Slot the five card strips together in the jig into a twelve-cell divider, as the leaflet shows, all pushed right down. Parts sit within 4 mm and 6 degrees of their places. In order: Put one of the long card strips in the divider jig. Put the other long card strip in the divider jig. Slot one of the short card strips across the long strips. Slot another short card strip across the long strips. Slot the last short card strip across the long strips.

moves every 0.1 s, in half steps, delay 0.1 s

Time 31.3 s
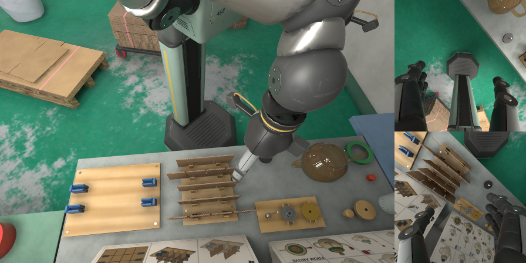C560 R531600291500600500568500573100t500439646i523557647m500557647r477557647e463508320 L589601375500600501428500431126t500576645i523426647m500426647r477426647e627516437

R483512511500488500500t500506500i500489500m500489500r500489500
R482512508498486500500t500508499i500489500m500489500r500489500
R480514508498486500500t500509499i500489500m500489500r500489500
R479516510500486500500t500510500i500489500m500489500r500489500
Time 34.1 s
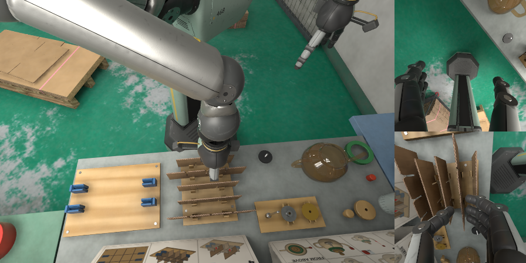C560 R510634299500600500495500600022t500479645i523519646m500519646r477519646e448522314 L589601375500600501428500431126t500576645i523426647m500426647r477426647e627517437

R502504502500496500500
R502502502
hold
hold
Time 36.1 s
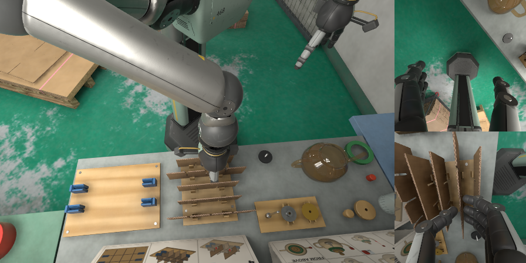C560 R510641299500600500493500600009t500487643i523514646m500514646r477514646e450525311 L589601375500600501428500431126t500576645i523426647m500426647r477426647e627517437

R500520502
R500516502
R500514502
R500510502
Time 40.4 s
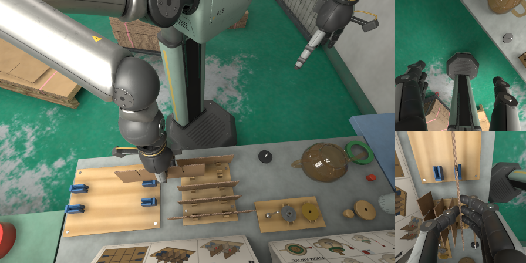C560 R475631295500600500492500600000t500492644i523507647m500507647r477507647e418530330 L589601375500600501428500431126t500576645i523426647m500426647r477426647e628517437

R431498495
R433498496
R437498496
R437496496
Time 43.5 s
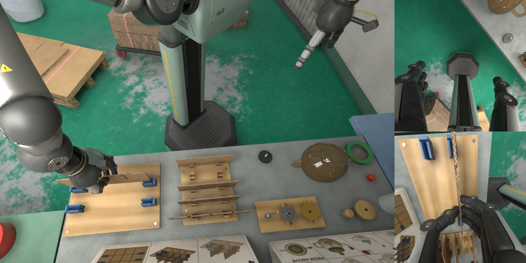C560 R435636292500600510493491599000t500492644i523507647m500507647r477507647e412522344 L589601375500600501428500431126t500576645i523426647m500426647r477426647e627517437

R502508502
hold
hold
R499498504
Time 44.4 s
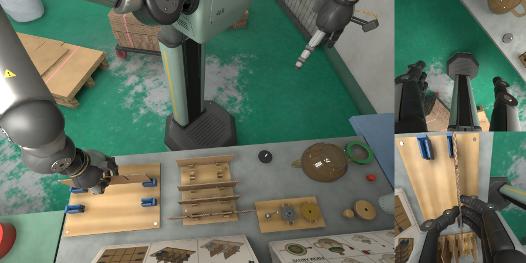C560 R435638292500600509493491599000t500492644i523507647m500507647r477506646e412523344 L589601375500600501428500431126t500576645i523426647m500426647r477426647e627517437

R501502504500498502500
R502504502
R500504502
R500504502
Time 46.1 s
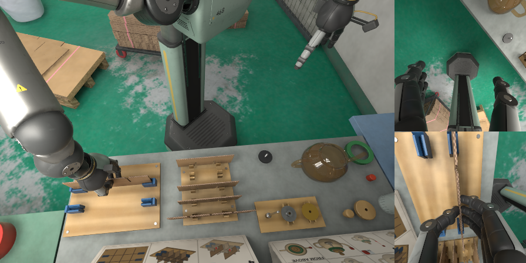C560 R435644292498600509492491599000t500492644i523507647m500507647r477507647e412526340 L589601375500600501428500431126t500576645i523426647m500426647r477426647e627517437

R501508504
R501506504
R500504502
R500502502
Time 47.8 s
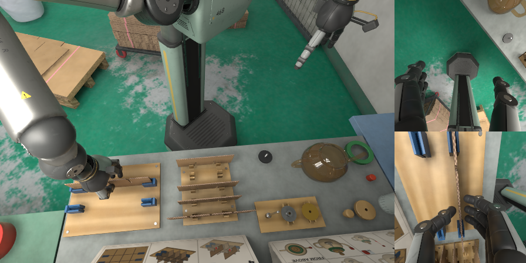C560 R435647292498600509492491599016t500482645i523516646m500516646r477516646e412528339 L589601375500600501428500431126t500576645i523426647m500426647r477426647e627517437

hold
hold
hold
hold
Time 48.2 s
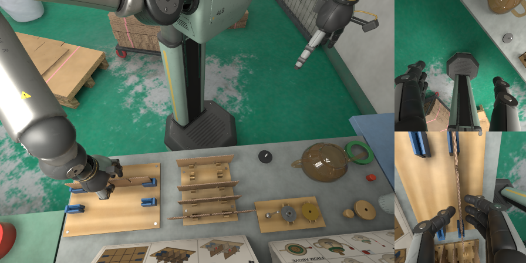C560 R435647292498600509492491599018t500482645i523517646m500517647r477517647e412528339 L589601375500600501428500431126t500576645i523426647m500426647r477426647e627517437

R501494504
R501490504
R500488502
R500486502
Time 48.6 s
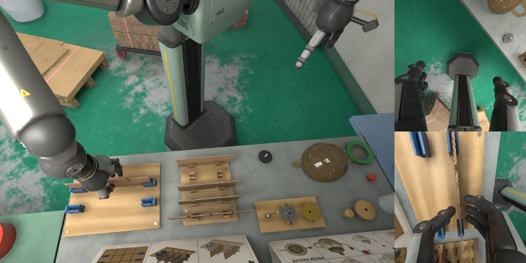C560 R435646292498600509492491599018t500482645i523517646m500517647r477517647e412527340 L589601375500600501428500431126t500576645i523426647m500426647r477426647e627517437

R500482502
R500478502
R500476502
R502476502
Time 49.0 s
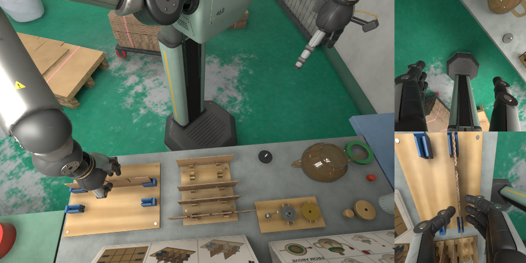C560 R435642292498600509492491599018t500482645i523517646m500517647r477517647e412525341 L589601375500600501428500431126t500576645i523426647m500426647r477426647e627517437

R503474503
R508472500
R517470498
R532474493
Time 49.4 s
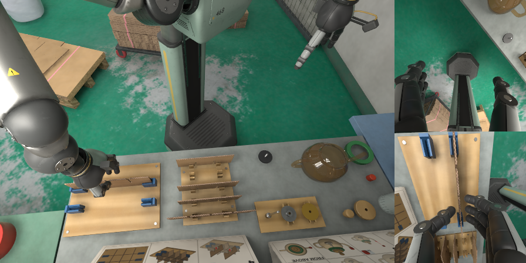C560 R436637292498600509492491599018t500482645i523517646m500517647r477517647e412523343 L588601375500600501428500431126t500576645i523426647m500426647r477426647e627517437

R548476488
R558486486
R563494483
R568498480
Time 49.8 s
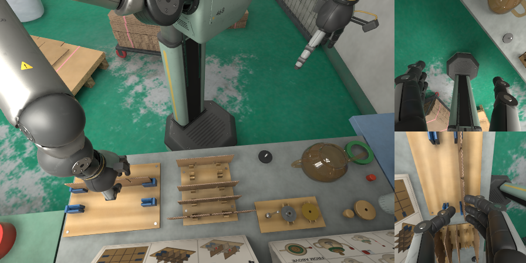C560 R447633288498600509492491599018t500482645i523517646m500517647r477517647e414524339 L589601375500600501428500431126t500576645i523426647m500426647r477426647e627517437

R572498479
R572498479
R572498479e535516452
R576498480e549500454
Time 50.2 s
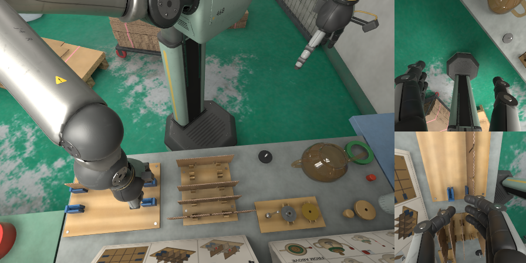C560 R463633283498600509492490599018t500482645i523517646m500517647r477517647e419530329 L589601374500600501428500431126t500576645i523426647m500426647r477426647e627517437

R580496479e555498453
R578496480e555500457
R577496478498502498500e560494462
R575496478
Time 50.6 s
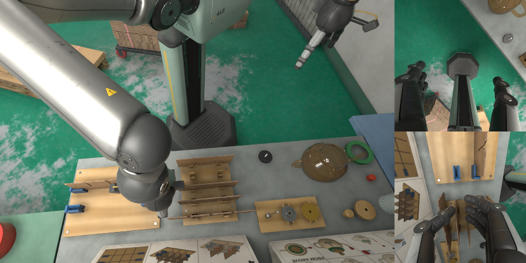C560 R480633278498600509492490599018t500482645i523517646m500517647r477517647e430530319 L589601375500600501428500431126t500576645i523426647m500426647r477426647e627517437

R574496480
R574496480
R574496480
R572498481
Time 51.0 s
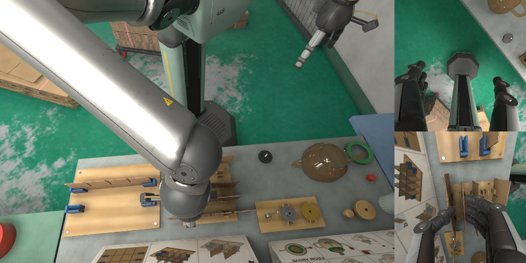C560 R497632273498600509493491599018t500482645i523517646m500517647r477517647e445527312 L589601375500600501428500431126t500576645i523426647m500426647r477426647e627517437

R567500482
R552508487500500498500
R537518492
R521526496
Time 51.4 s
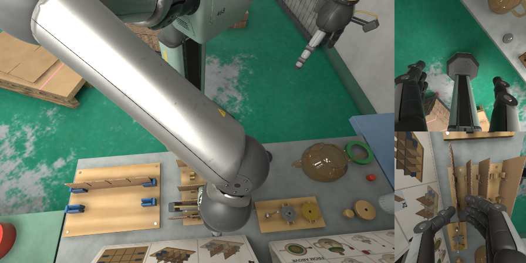C560 R510634269499600510493490599018t500482645i523517646m500517647r477517647e459526308 L589601375500600501428500431126t500576645i523426647m500426647r477426647e627517437

R511526498
R504526501
R502524502
R502522502
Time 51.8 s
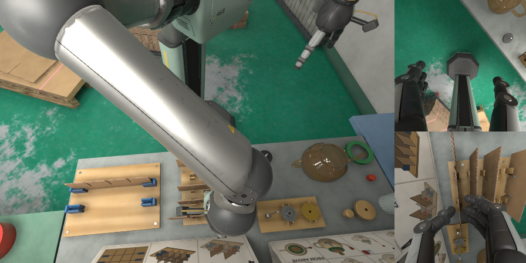C560 R512640268499600510493490599018t500482645i523517646m500517647r477517647e464529306 L588601375500600501428500431126t500576645i523426647m500426647r477426647e627517437

R500520502
R500516502
R499514504
R499510504
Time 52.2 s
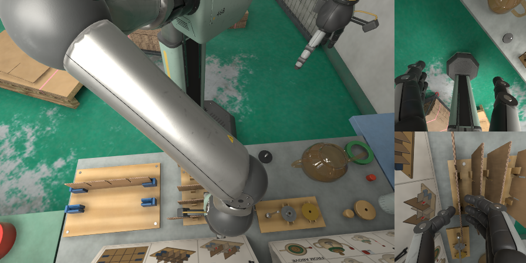C560 R513645268499600510493490599018t500482645i523517646m500517647r477517647e464532304 L589601375500600501428500431126t500576645i523426647m500426647r477426647e627517437

R499508504
R500506502
hold
hold
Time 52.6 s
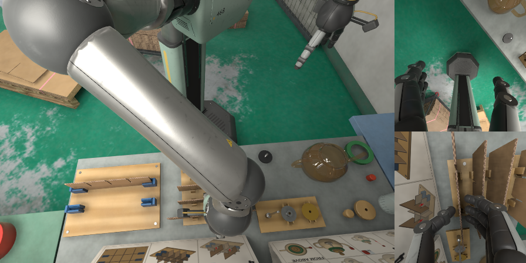C560 R512647268499600509493491599018t500482645i523517646m500517647r477517647e465533304 L589601375500600501428500431126t500576645i523426647m500426647r477426647e627517437

hold
R501498504t500503500i500497500m500496500r500496500
Rt500505500i500495500m500495500r500495500
Rm500494500r500495500
Rt500504500i500495500m500494500r500495500
Rt500504500i500495500m500494500r500495500
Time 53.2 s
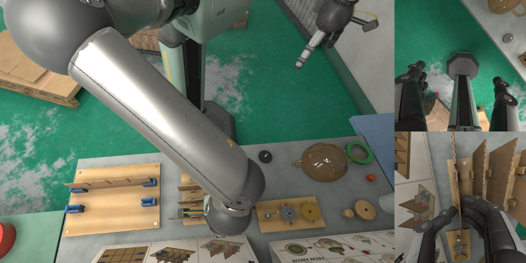C560 R513647268499600509493491599010t500485645i523513646m500513647r477513647e465533304 L589601375500600501428500431126t500576645i523426647m500426647r477426647e627517437

Rt500504500i500495500m500494500r500495500
Rt500504500i500495500m500495500r500495500
Rt500505500i500495500r500496500
Rt500506498i500498499m500496498r500497499
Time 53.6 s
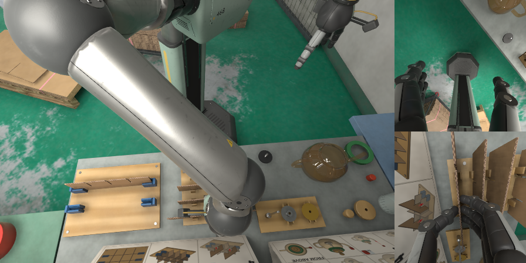C560 R513647268499600509493491599001t500489645i523508647m500507647r477507647e465533304 L589601375500600501428500431126t500576645i523426647m500426647r477426647e627517437

R500498502t500512494i500495497m500492496r500494497
Rt500518490i500492495m500489494r500491495
hold
Rt500518491i500491496m500488495r500490495
hold
Rr500490496
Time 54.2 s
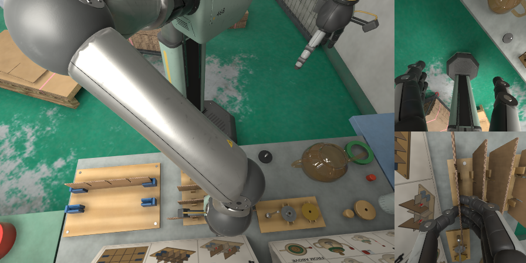C560 R513647268499600510493490599000t500491644i523506646m500506647r477506646e465533304 L589601375500600501428500431126t500576645i523426647m500426647r477426647e627517437

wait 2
R500496502
R500494502
R500492502
R499490504
R499486504
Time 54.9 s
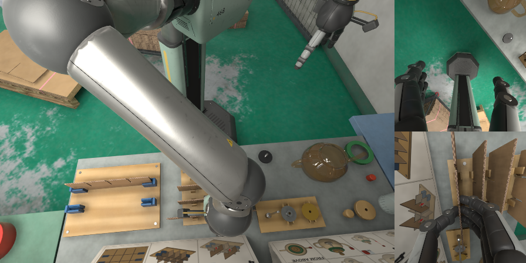C560 R513647268499600510493490599000t500491644i523506646m500506647r477506647e465533304 L589601375500600501428500431126t500576645i523426647m500426647r477426647e627517437

R500484502
R502482502
R502480502
R499478504
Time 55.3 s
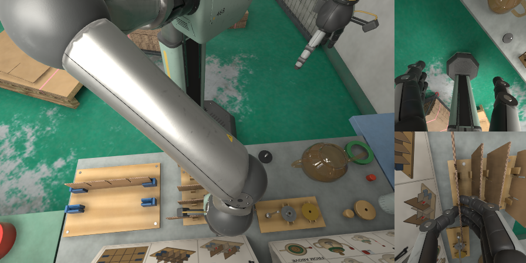C560 R513644268499600509493490599000t500491644i523506646m500506647r477506647e464531305 L589601375500600501428500431126t500576645i523426647m500426647r477426647e627517437

R499476504
R500474502
R497472503
R491472502
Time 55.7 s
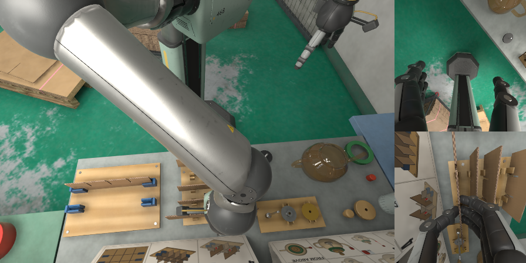C560 R513639268499600509493491599000t500491644i523506646m500506647r477506647e463529306 L589601375500600501428500431126t500576645i523426647m500426647r477426647e627517437

R483472502
R471474502
R459478501
R447486501
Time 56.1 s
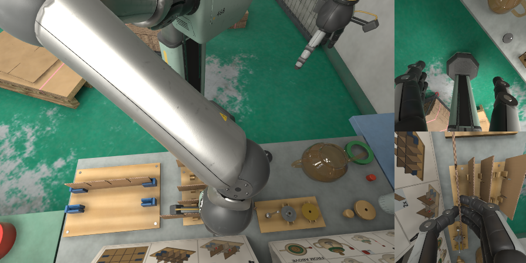C560 R509634268499600509493491599000t500491644i523506646m500506647r477506647e460526308 L589601375500600501428500431126t500576645i523426647m500426647r477426647e627517437

R439492499
R435496498
R435496498e455510510
R433498499
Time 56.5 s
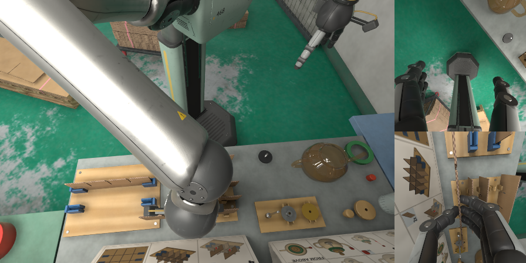C560 R496632267500600509493491599000t500491644i523506646m500506647r477506646e450526311 L588601375500600501428500431126t500576645i523426647m500426647r477426647e627517437

R433498499
R433498499
R433498499
R433498499
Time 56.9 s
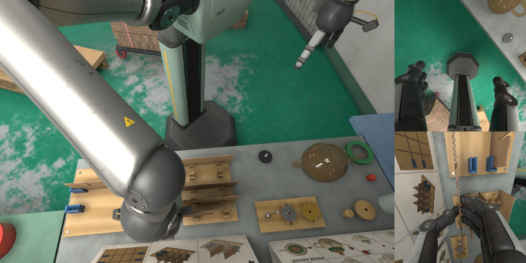C560 R481632266500600510493491599000t500491644i523506646m500506647r477506646e439528314 L588601375500600501428500431126t500576645i523426647m500426647r477426647e627517437

R434498500
R436498500
R436498500
R438496503
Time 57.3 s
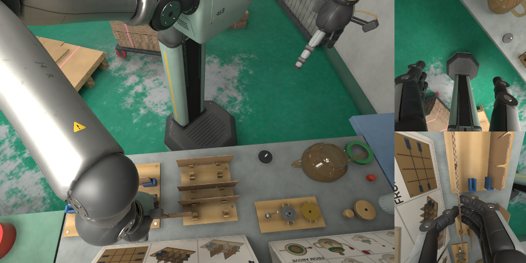C560 R466632265500600509493491599000t500491644i523506646m500506647r477506646e431530318 L588601375500600501428500431126t500576645i523426647m500426647r477426647e628517437

R439498509
R443498516i500492497m500488494
R448500521
R453500527
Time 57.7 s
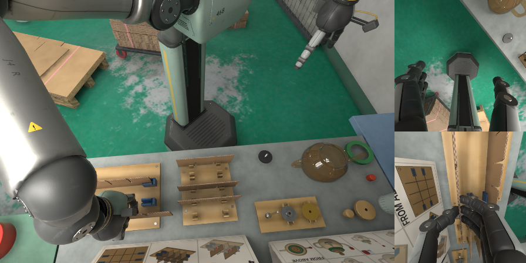C560 R453632267500600509493491599000t500491644i523506646m500506647r477506646e425530323 L589601375500600501428500431126t500576645i523426647m500426647r477426647e628517437

R457500529
R459498528
R461500526
R468502526
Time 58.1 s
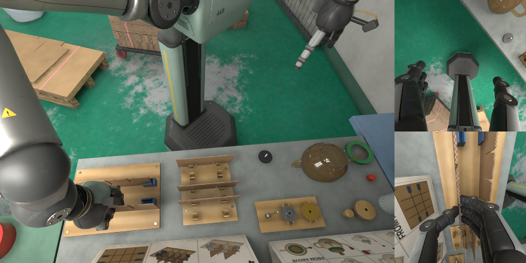C560 R443633272499600509493491599000t500491644i523507646m500506647r477506646e420528329 L589601375500600501428500431126t500576645i523426647m500426647r477426647e628517437

R472504525
R480506516
R490508510
R494506507
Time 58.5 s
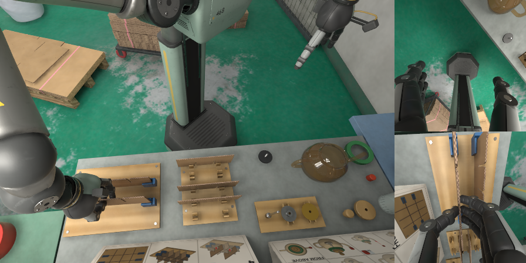C560 R437634276499600509493491599000t500491644i523507646m500506647r477506646e417526333 L588601375500600501428500431126t500576645i523426647m500426647r477426647e628517437

R497506505
R499504504
R502502502
hold
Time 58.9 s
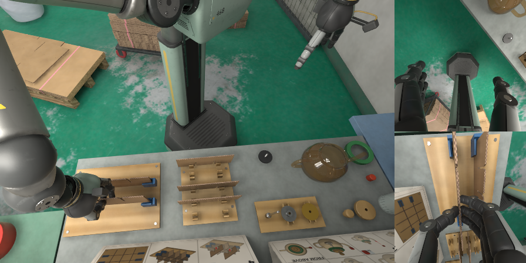C560 R436636277499600509493491599000t500491644i523507646m500506647r477506646e417527333 L589601375500600501428500431126t500576645i523426647m500426647r477426647e628517437

hold
R499498504
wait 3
R501500504
R501502504500498500500
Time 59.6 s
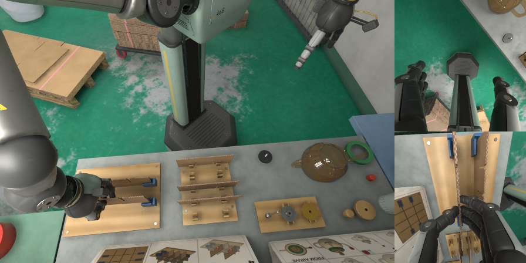C560 R436636277499600509493491599000t500491644i523507646m500506647r477506646e417527333 L589601375500600501428500431126t500576645i523426647m500426647r477426647e628517437

R502504502
R500502502500498502500
R499502504
R499502504
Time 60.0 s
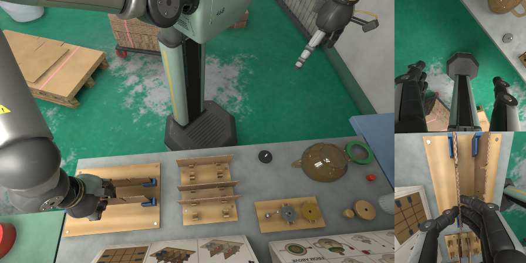C560 R436637277498600510492490599000t500491644i523507646m500506647r477506646e417528333 L589601375500600501428500431126t500576645i523426647m500426647r477426647e628517437

R499504504
R500506502
R502506502
R500506502
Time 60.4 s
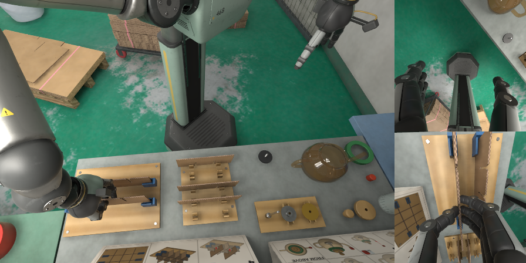C560 R436639277498600510492490599000t500491644i523507646m500506647r477506646e417528332 L588601375500600501428500431126t500576645i523426647m500426647r477426647e628517437

R499508504
R499510504
R502510502
R502512502
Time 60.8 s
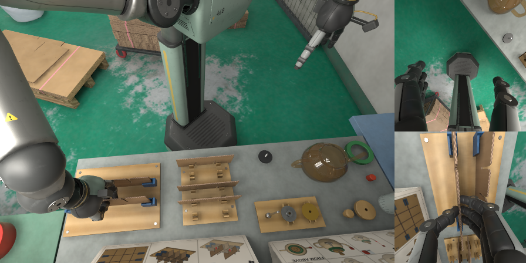C560 R436641277498600510492490599000t500491644i523507646m500506647r477506646e417530331 L589601375500600501428500431126t500576645i523426647m500426647r477426647e628517437

R500514502
R500512502
R499510504
R499510504
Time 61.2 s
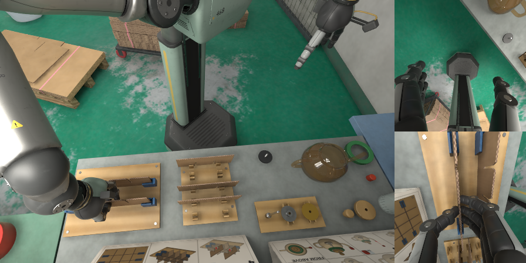C560 R436645277498600509491490599000t500491644i523507646m500506647r477506646e416531330 L588601375500600501428500431126t500576645i523426647m500426647r477426647e628517437

R499508504
R500506502
R502504502
hold
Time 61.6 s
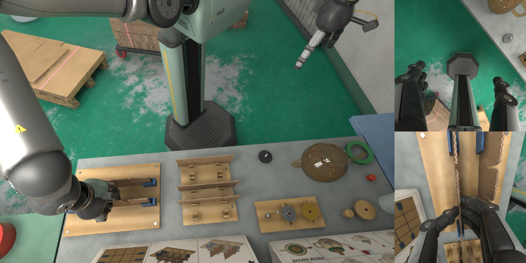C560 R436646277498600509492490599000t500491644i523507646m500506647r477506646e416533330 L589601375500600501428500431126t500576645i523426647m500426647r477426647e628517437

R499502504
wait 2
Rt500509496i500496498m500494497r500495498
Rt500501500i500499500m500499500r500499500
Rt500499500i500501500m500501500r500501500
hold
Rt500499500i500501500m500501500r500501500
Ri500501500m500501500r500501500
